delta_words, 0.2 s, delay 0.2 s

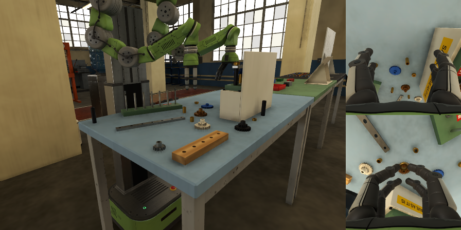R 84 114 905, 1 100 -1, 10 1 99, 14, tips 19 -14 147, 18 17 147, -18 12 146, -18 -12 146. L 332 105 1144, 0 100 0, 72 0 -69, 126, tips 18 74 147, 18 -74 147, -18 -74 147, -18 74 147. Base. Camera 1118, -1 27 96, 100 3 0

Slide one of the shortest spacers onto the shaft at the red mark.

R left 48 away 65 ccw 17 tipleft 1 close 3t500501499i500498499m500501500r500499500 L right 0 tipaway 0 B500500500
